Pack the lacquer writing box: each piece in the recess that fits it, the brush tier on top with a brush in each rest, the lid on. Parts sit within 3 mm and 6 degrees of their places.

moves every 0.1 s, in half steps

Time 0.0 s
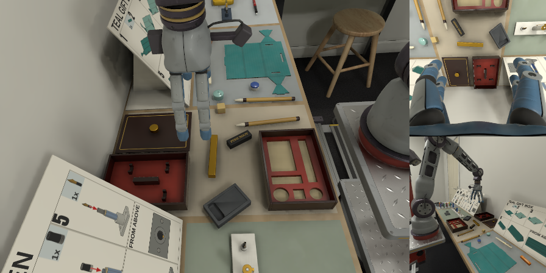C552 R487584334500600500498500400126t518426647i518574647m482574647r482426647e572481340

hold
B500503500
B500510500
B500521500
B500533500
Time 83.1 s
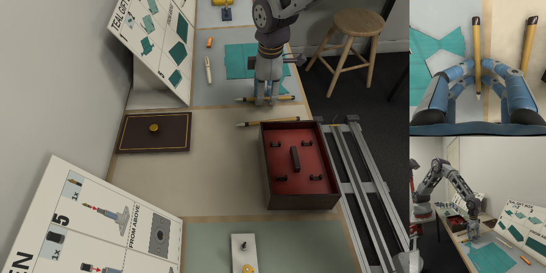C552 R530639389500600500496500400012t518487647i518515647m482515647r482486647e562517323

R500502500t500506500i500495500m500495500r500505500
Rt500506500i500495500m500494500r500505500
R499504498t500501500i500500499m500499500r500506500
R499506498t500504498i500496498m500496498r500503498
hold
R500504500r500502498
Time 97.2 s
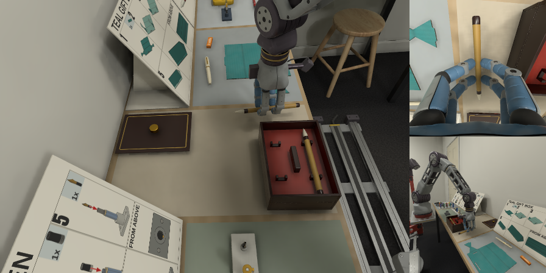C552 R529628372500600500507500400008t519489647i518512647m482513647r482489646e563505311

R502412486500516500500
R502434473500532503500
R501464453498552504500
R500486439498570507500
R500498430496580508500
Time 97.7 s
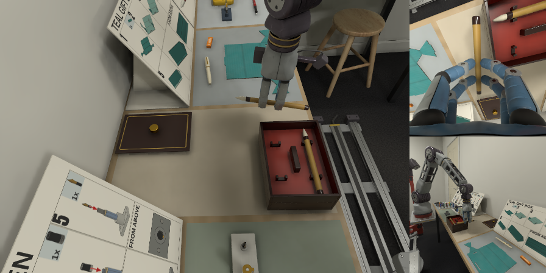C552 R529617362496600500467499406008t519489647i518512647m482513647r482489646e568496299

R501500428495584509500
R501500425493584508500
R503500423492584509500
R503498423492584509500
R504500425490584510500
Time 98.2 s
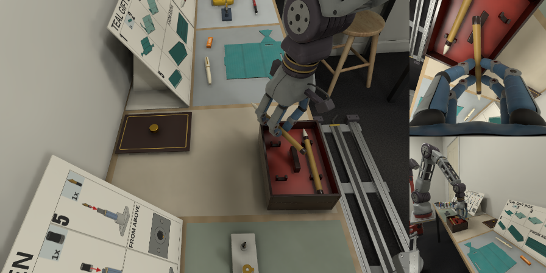C552 R529617345489599501417491446008t519489647i518512647m482513647r482489646e572488288

R501500428489582509500
R502500432489576509500
R500506446489560506500
R503516462491542505500
R501528482494522502500
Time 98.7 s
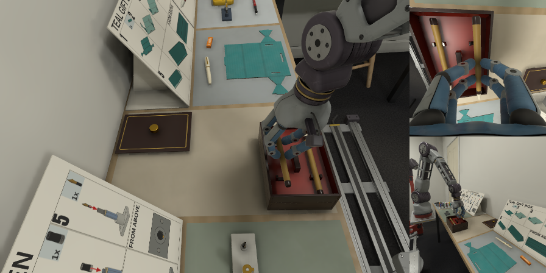C552 R529618330483599501401483501008t519489647i518512647m482513647r482489646e575485279

R502534493498508501500
R501526502
hold
R498500501500500500500
hold
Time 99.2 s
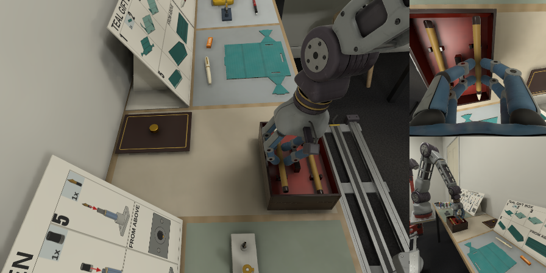C552 R529623330483599501402483505008t519489647i518512647m482513647r482489646e573486282

R500500500
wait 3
R500506500
R500512500
R502516499
R502514499500498500500t500502499i500497499m500497499r500502499
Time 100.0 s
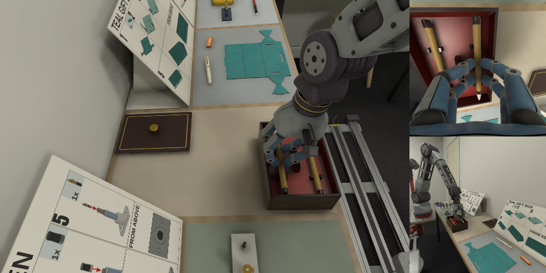C552 R529625330483599500402483505008t519489647i518512647m482513647r482489646e572487283

R502510499t500501500i500499500m500499500r500501500
Rt500499500i500501500m500501500r500499500
hold
Rt500499500i500501500m500501500r500499500
Rt500499500i500501500m500501500r500498500
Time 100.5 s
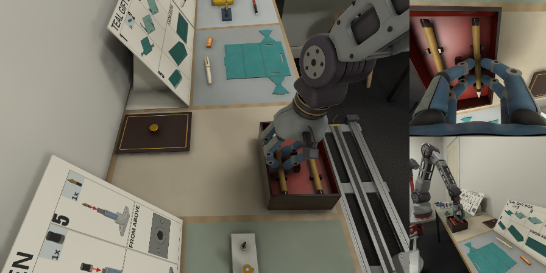C552 R529626329483599500402483504010t519488647i518513647m482514647r482489646e572487284

Rt500498500i500502500m500502500r500497500
Rt500498500i500501500m500501500
Rr500496501
Rr500496501
hold
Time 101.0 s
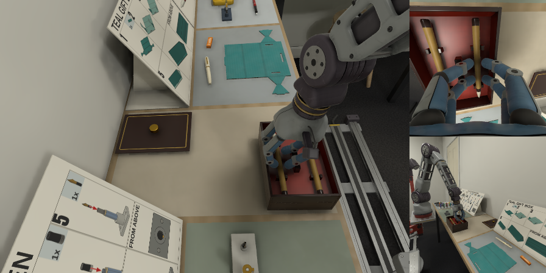C552 R529626329483599500402483504013t519485647i518515647m482515647r482487646e572487284

R500500500r500496501
Rr500496501
Rr500496501
Rr500496501
hold
Rr500496501
hold
R501490502r500495501
R503470500
R492458506t500499500r500497501
R471462515502500499500r500502500
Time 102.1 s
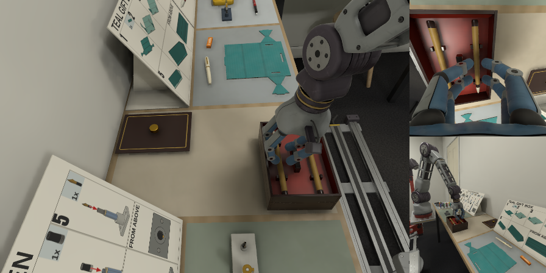C552 R530622330483599500402483504013t519485647i518515647m482515647r482482647e574485281

R441478529502500496500t500497500i500503500m500503500r500500499
R413488542503500495500t500494500i500507500m500506500r500496500
R393498552505500493500t500491500i500510500m500509500r500492500
R386502556505500493500t500490500i500511500m500510500r500490500
R385504559505500493500
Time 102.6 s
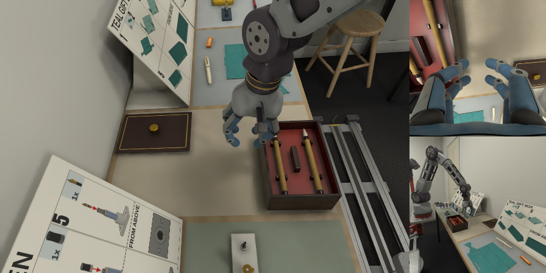C552 R508618340488599503401488503032t518476647i518524647m482523647r482476647e562491287

R385502559505500493500
R384498560505500493500m500502500
R383498558505500493500
R381498557505500493500
R381500557505500493500
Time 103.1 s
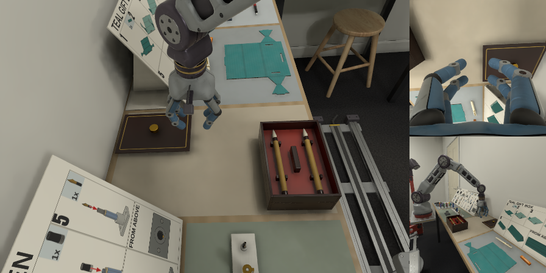C552 R480618355495600507400495503040t518472647i518528647m482528647r482472647e543506297

R383500556505500493500
R389502556505500493500
R408510545505500496500
R435526531504500499500
R463540517503500500500
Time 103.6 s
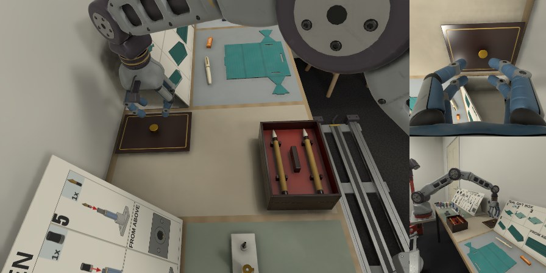C552 R456620367500600510400500503040t518472647i518528647m482528647r482472647e526529305

R482550507
R496540501
R500522500
R500506500
hold
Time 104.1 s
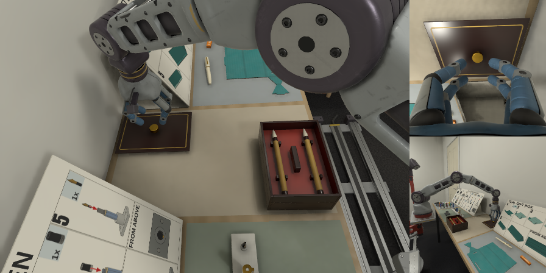C552 R453628368500599510400500503040t518472647i518528647m482528647r482472647e523534306

hold
hold
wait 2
R501520502
R500538503502500499500
R500542503
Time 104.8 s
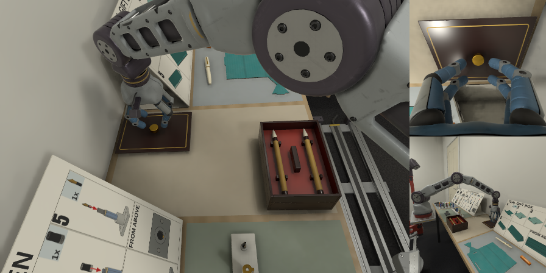C552 R453632368501599511400500503040t518472647i518528647m482528647r482472647e523536307

R497526500
R500514500
hold
hold
Rt500503500i500498500m500498500r500502500
Rt500506500i500494500m500494500r500505500
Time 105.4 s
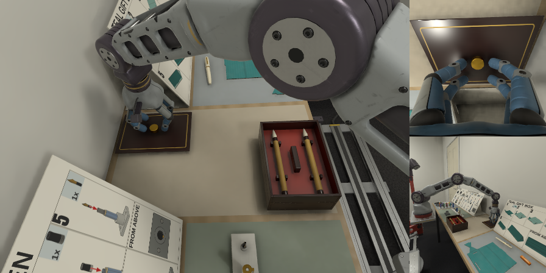C552 R453635368500599511400500503038t518474647i518527647m482527647r482473647e522537307

Rt500509500i500491500m500491500r500509500
Ri500489500m500489500r500511500
Rt500506500i500495500m500494500r500505500
Rt500505500i500494500m500494500r500505500
Rt500507497i500490497m500491497r500508497
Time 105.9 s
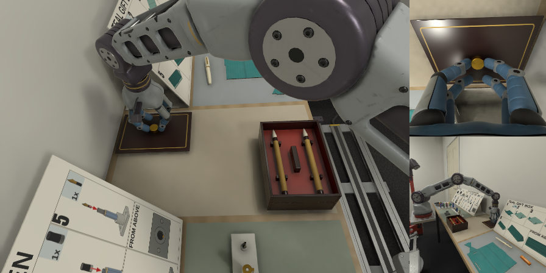C552 R453635368500599511400500503020t519482648i518518647m482516647r482483647e522537307

Rt500518491i500473487m500475488r500525488
Rt500527486i500462478m500467480r500534480
Rt500523489i500467482m500478487r500522488
Ri500468484m500482490r500519491
Rt500521490i500470485m500483491r500517491
Rt500520491i500471486m500484492r500516492
Rt500519492i500472487m500485493r500514493
Ri500473488m500486493r500513493
Rt500518492i500474488m500487493
R499498498t500517493i500475489m500488494r500512494
Ri500476489m500489494r500511495
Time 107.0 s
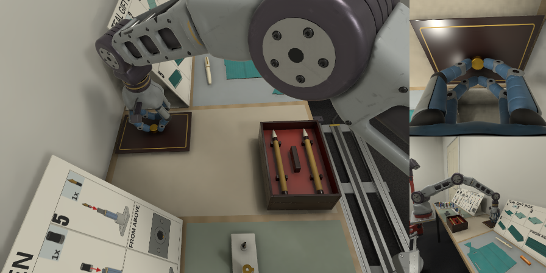C552 R453635368500599511400500503017t519484646i518517647m482505643r482494642e522537307

Rt500516494i500477490r500510495
Rm500490495
Rt500515494i500478491r500509496
Ri500479491m500491496r500508496
R500484500t500514495i500480492m500493497r500507497
R500456500t500513495i500481492r500506497
R503422500500498500500i500482493m500494497
R507396497499496498500t500512495m500495497r500505498
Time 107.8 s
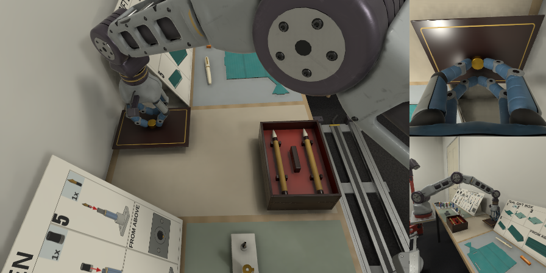C552 R453627368500599511400500503018t519483647i518517647m482506643r482494643e523534306

R527398489497488500500i500483493
R552424476497472500500i500484494m500495498r500504498
R582460462497454500500i500483493r500505498
R602484449497440500500
R619496443498434501500
